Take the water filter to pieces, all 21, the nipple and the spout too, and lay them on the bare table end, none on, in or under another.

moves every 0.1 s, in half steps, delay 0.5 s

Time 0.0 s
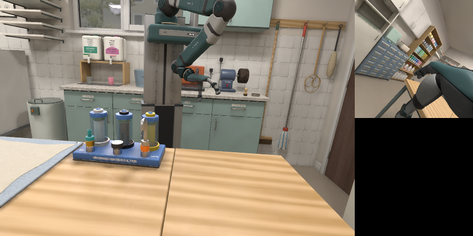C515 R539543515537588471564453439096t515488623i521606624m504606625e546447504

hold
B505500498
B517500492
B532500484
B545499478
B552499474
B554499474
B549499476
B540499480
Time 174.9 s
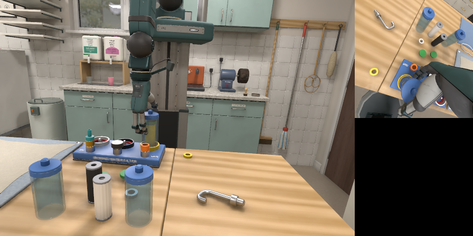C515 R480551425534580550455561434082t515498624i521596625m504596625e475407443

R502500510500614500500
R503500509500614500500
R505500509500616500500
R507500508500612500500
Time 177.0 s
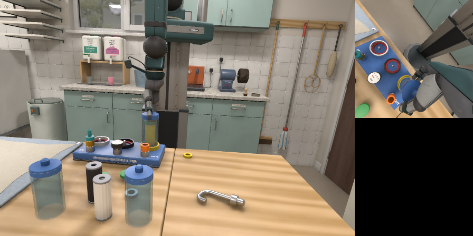C515 R479551426506580440492560580068t515506624i521588625m504589625e483404443

R495500491500388500500t499514499m501494499
R496498489500384500500
R498500490498384501500
R501500491497384499500
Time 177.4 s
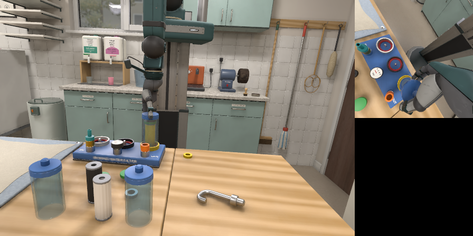C515 R479551425523580445469560574066t516507625i521587625m504588625e479404444

R503500490498384501500
R505500492500386500500
R509498495500386500500
R509498497500384500500
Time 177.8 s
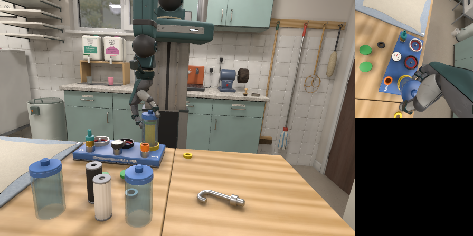C515 R479551425557580482424560526066t515507624i522587625m504588625e474405444

R510500498500384500500
R511500500500384500500
R510500503502384499500
R510500505502386499500
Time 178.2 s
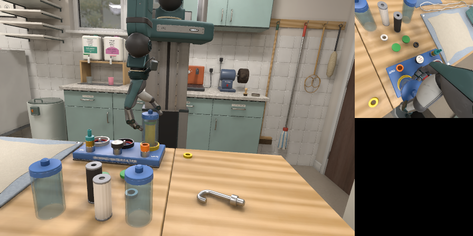C515 R479551424551580532432560458066t516507624i522587625m504588625e474406444

R510500509502386499500
R506500511502384499500
R505500513503384501500
R503500514503386501500t497512500
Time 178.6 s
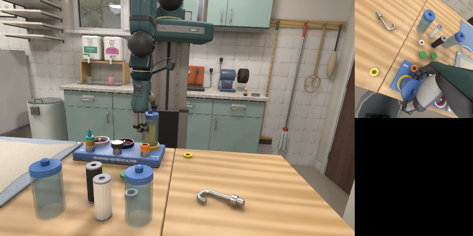C515 R480551424508580559489559420065t516507624i522587625m504588625e479407443

R500500513503386501500
R499500513503388501500
R496502512503402501500
R495502508503422501500
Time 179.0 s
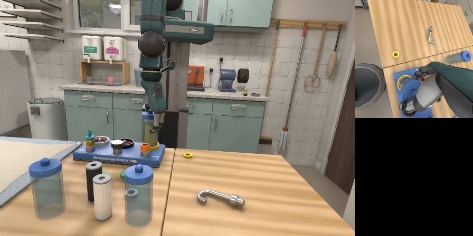C515 R481551425459580543554560440065t517507624i522587625m504588625e485407442

R495502504502456499500t501513499
R496500500500486500500
R497500499500498500500
hold
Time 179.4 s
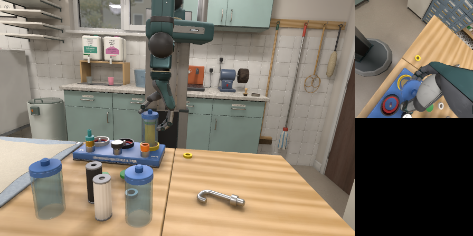C515 R480550426440580498580560501066t514507625i522587625m504589625e489405443

Rt501509500i499492500m500494500
Rt500503500i500497500m500498500
R497500499500504500500t500499500i500501500m500501500
R497500497500520500500t500497500i500503500m500504500
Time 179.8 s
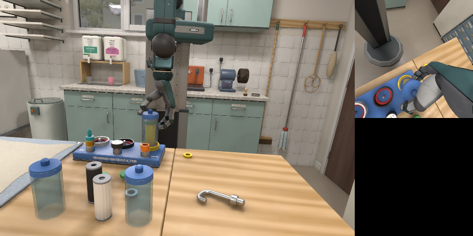C515 R480550426442580482576560524065t514508624i522587625m504589625e489405443

R499502496500540500500t500495500i500505500m500505500
R500502494498564501500t501491500i499507500m500508500
R501500491498584501500t501493500i499507500m500504500
R499494492493590498500t501496500i499502500m500501500
R497490492486590497500
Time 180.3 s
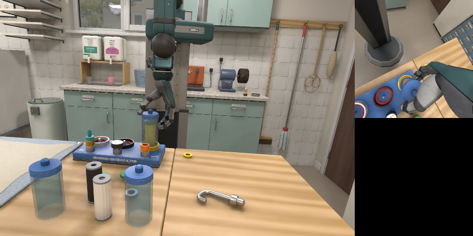C515 R480550426442580484577560522068t514506624i522589625m504590625e489405443

R496486495467586493500
R492482496451584488500
R492484503442580483500
R494490507439576478500
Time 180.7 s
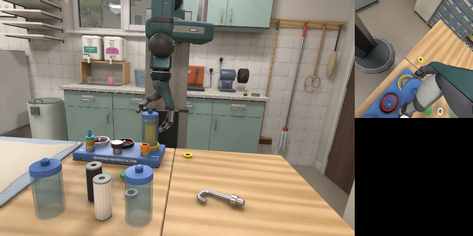C515 R480551425442580514577560480084t515498624i521597625m504597625e487406443

R496496508447574471500
R496502508457570465500
R496504506474556469500
R497502503489538476500
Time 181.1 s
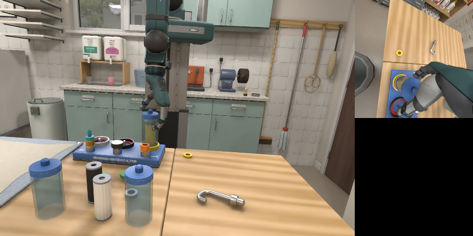C515 R480548424462590523548541422083t515498624i521596625m504596625e483401445

R499502503497520486500
hold
R500500500
hold
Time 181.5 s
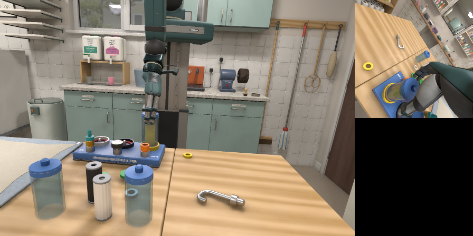C515 R480547425491600502502502400083t515498624i521596625m504596625e479407443

Rt500506500i500494500m500493501
Rt500512500i500488500m500487501
Rt500511500i500488500m500488500
Rt500511500i500488500m500488500
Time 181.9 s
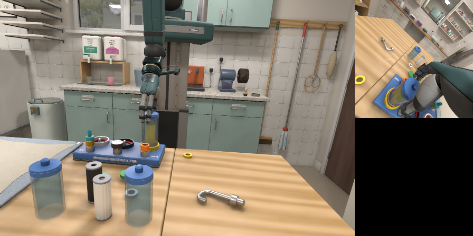C515 R480548425500600500489500401083t515498624i521596625m504596625e478408443

Rt500509500i500495500m500495500
Rt500503500i500495500m500495500
Rt500499500i500498500m500499500
Rt500504499i500495499m500497499
Rt501511499i500493499m500497499
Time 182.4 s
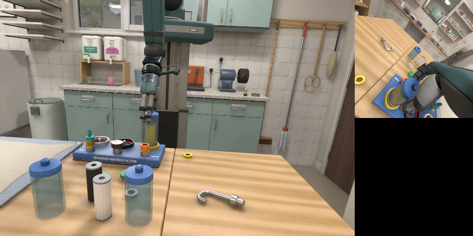C515 R480547425500600500489500401060t515509625i521584625m504584625e478407443

Rt501513499i500493499m500496499
Rt501514498i500491499m500494499
R498496501
R498494501
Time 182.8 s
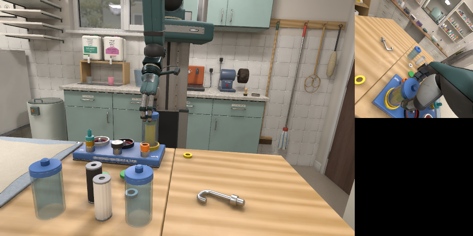C515 R480547425500600500489500401053t515511625i521579625m504579626e478407443

R498492501
R498490501
hold
R500496500
hold
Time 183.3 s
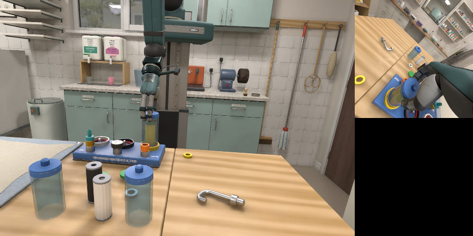C515 R480547425500600500489500401049t515513624i521578625m504577625e478407443

hold
R500480500
R500458500
R500444500
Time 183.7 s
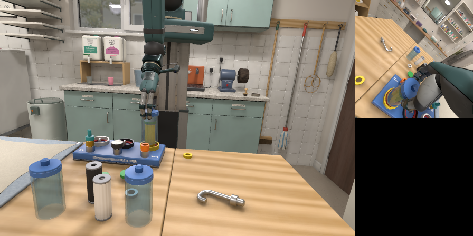C515 R480546425500600500489500401049t515513624i521578625m504577625e478405443

R501438502
R500436500
R499436498
R502440493
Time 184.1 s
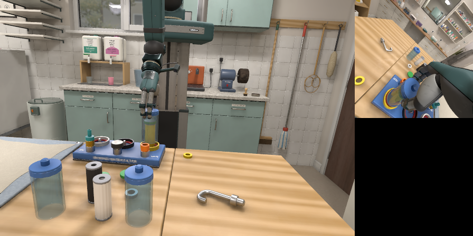C515 R480543425500600500489500401049t515513624i521578625m504577625e478401445

R506446483500498500500
R515466454500494500500
R525488425500492500500
R532508407502490499500
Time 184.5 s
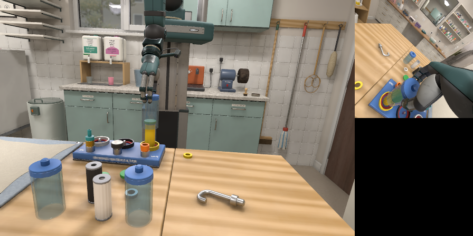C515 R480529425500600500489500401049t515513624i521578625m504577625e479386452

R533518405500490500500
R534526407500492500500
R534530407500492500500
R532536407498494501500
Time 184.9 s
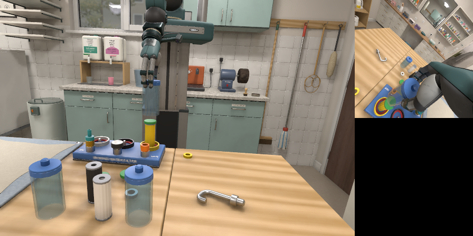C515 R482520418500600500492500400049t515513624i521578625m504577625e482380457

R532540409497494499500
R531542412497494499500
R529544412498494501500
R530548414
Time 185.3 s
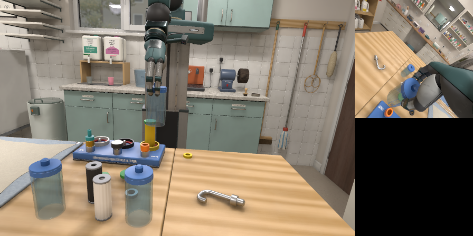C515 R489524397500600501499501400049t515513624i521578625m504577625e487389451

R529552417497496499500
R528558419497496499500
R526564426498496501500
R519564446
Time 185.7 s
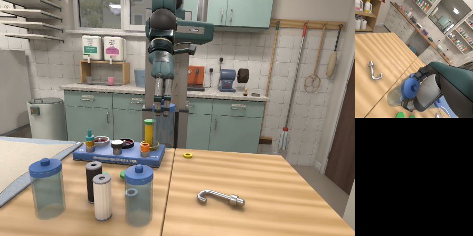C515 R496533377500600501504501400049t515513624i521578625m504577625e490403443

R510560469
R503546486497500499500
R499532498
R498516501
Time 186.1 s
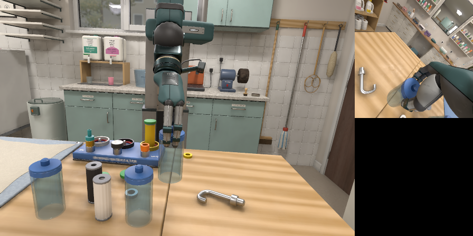C515 R502545359500600501507501400049t515513624i521578625m504577625e493425439

hold
hold
hold
R500502500t500507500i500495500m500498500
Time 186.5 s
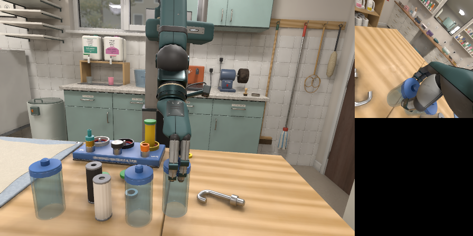C515 R504557353500600501508501400049t515513624i521578625m504577625e494438438

Rt499500500i500499500m500499500
Rt500498500i500502500m500502500
Rt500496500i500504500m500504500
R500498500t500492500i500510500m500511500
R500492500t500493500
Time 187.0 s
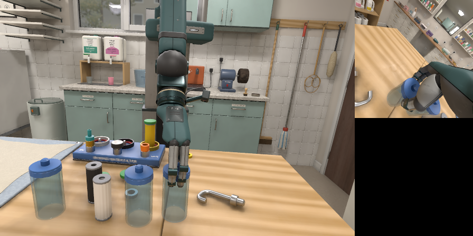C515 R504558353500600500508500400049t515513624i521578625m504577625e494439439

R500476500t500496500
R501460502i500501500
R500448500t500501500
R498442505
R492442524
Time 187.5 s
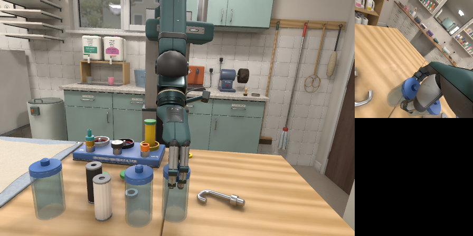C515 R504558352500600500508500400064t515506624i521586625m504585625e494438438

R484448549500502500500
R475460571500504500500
R471472588502504499500
R469484595502504499500
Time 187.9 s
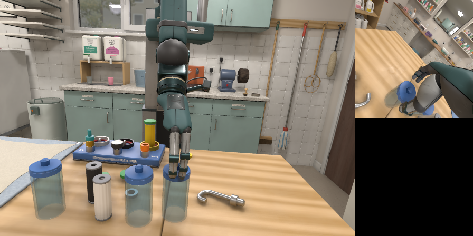C515 R504549353500600500508500400069t515505624i521589625m504589625e494427439

R468490597502506499500
R466496598502506499500
R466500598502506499500
R466502598502506499500
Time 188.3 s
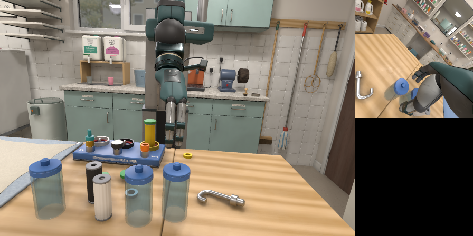C515 R500538365500600499506499400069t515505624i521588625m504589625e491410442

R465504596500506500500
R467508595500508500500
R467512595502508499500
R468518593503508501500
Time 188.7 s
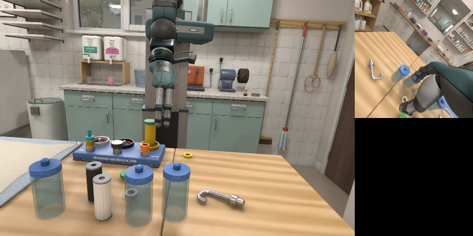C515 R493536386500600499501499400068t515505624i521588625m504589625e488400445

R470522586502508499500
R477522564500508500500
R485522540
R492516518500502500500
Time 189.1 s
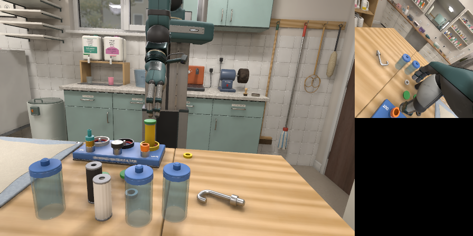C515 R486537408500600499495499400068t515505624i521588625m504589625e483397446

hold
hold
hold
hold
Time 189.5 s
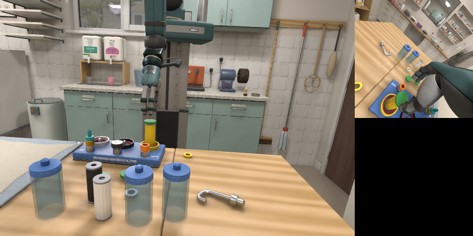C515 R481542424500600499490499401068t515505624i521588625m504589625e479402444

R500518500502500499500t500506500i500495500m500495500
R499536498
R499540498502500499500t500505500i500495500m500495500
R500532500i500498500m500499500
R501518502t501507500i500495500m500498500
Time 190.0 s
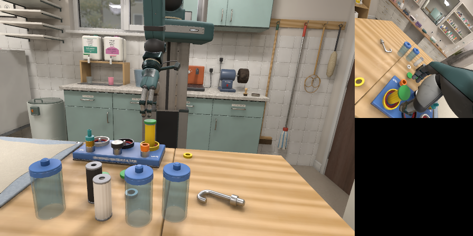C515 R480543425500600499489499401068t515505624i521588625m504589625e478403444

R500504500t500503500i500498500
Rt500508500i499494500m500496500
Rt500497500i500501500m500499500
Rt500504500i500495500m500494500
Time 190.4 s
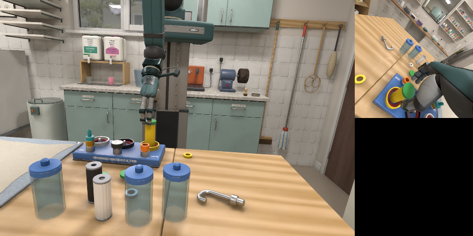C515 R480551425500600501489501401057t515511624i521583625m504584625e478411442

Rt500510500i500488500m500488500
Ri500488500m500488500
Rt500502500i500499500m500499500
Rt501504499i500498499m500502499
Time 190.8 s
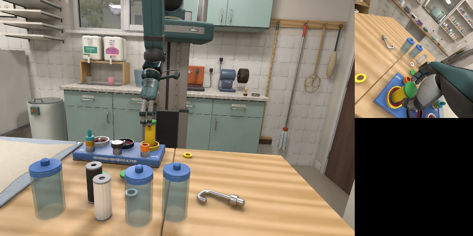C515 R480551425500600501489501401048t515517624i521578625m504581625e478411441

Rt501509498i500495498m500501499
Rm500498499
Rt501509498i499492498m500496499
hold
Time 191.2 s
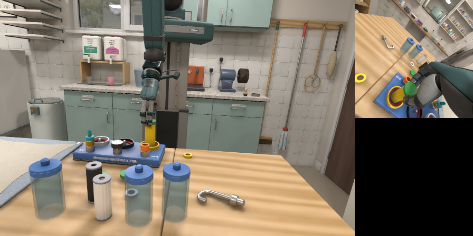C515 R480551425500600501489501401036t515521625i521572626m504571626e478411441

hold
R500484500i500492499m500498500
R502468499
R511460494500496500500
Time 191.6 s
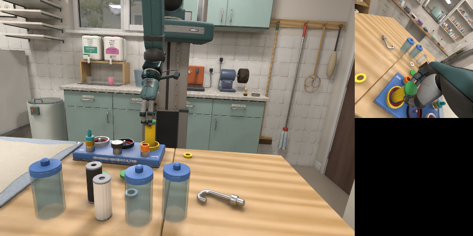C515 R480551425500600501489501401034t515523624i521572625m504572625e478411441

R525466487500492500500
R548486469500486500500
R571510457500480500500
R582530451500478500500
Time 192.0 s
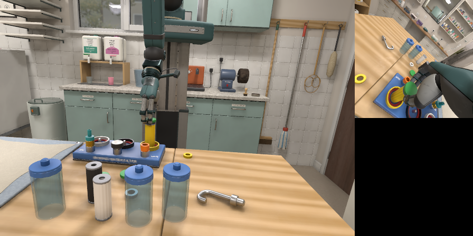C515 R480548425500600501489501401034t515522624i521572625m504571625e478408442

R584544452500478500500
R580556456500482500500
R569564462499484498500
R547574476499490498500
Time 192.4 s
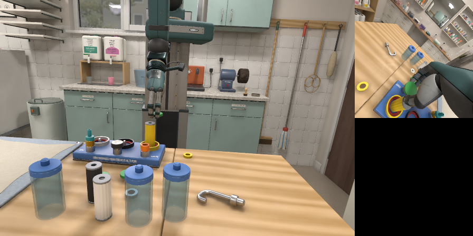C515 R490545419500600500499500400034t515522624i521572625m504571625e486404443

R524580489
R509578497
R503570501
R501552502
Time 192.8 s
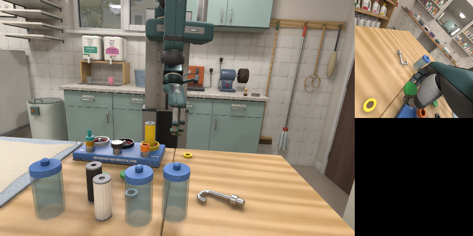C515 R506557409500600501514501401034t515522624i521572625m504571625e498416441

R501532502
R498514501
R498504501
hold
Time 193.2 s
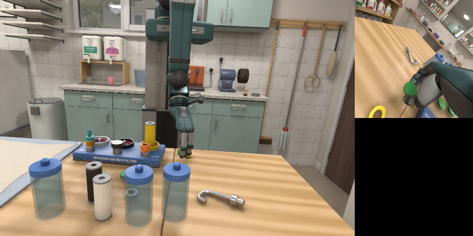C515 R509574408500600501515501401034t515522624i521572625m504571625e501433439

hold
R500502500t500505499i500496499m500499499
Rt500501500i500500501m500500501
Rt500498500i500502500m500502500
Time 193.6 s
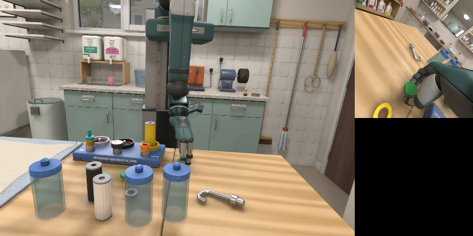C515 R509578408500600501515501401034t515522624i521572625m504571625e501437439

R500500500t500496500i500504500m500504500
R500498500t500491500i500509499m500510499
R500492500t500491500m500508500
R500476500t500494500
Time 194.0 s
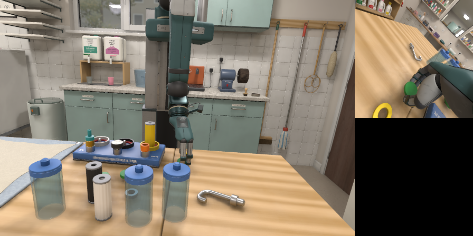C515 R509578408500600501515501401035t515522624i522572626m504572625e501437439

R496460501
R486442507500502500500
R472430517500506500500
R457428527500510500500
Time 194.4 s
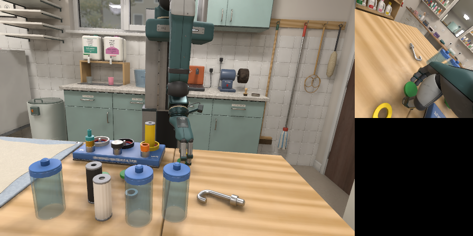C515 R510578408500600501515501401051t515514624i522581625m504580625e501437439

R442428534500512500500
R433432538500514500500
R429438539500518500500
R427444540500518500500
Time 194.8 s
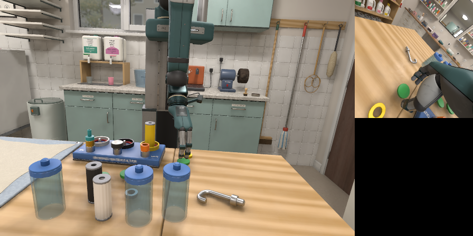C515 R506565410500600500513500401055t515512624i522582625m504581625e499425439

R429450539501518502500
R442470532501516502500
R458490524500512500500
R477512513
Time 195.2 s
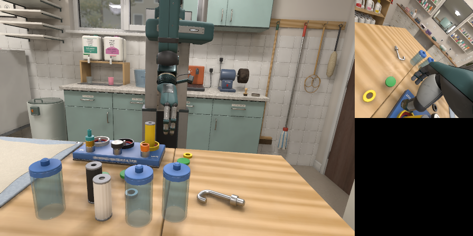C515 R493550418500600500502500400055t515512624i522582625m504581625e489410441

R491524503
R496520500
hold
hold
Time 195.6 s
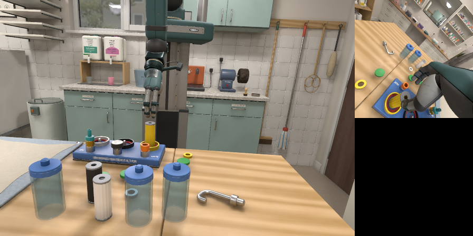C515 R481543425500600499490499400055t515512624i522582625m504581625e479403444

hold
R500500500
hold
hold
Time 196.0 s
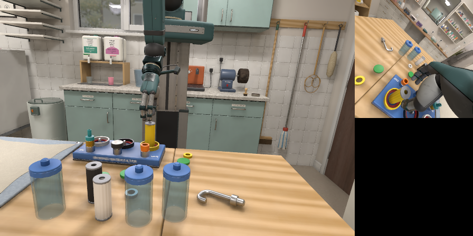C515 R480547425499600500490500401055t515512624i522582625m504581625e478407443

R500520500502502499500t500504500i499498500
R502540499t501509500i499495500m501498500
R502542499t500504500i500498500m501499500
R500532500t500508500i500495500m500496500
R501518502t500497500i500500501m500499500
hold
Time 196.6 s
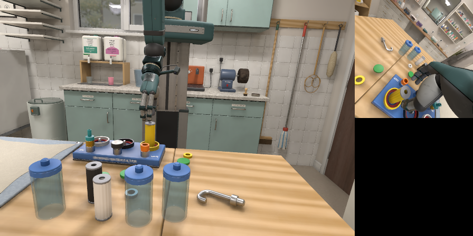C515 R480547425500600500489500401055t515512624i522582625m504581625e478409442

R500500500
hold
Rt500506500i500493499m500495500
Rt500512500i500487499m500489500
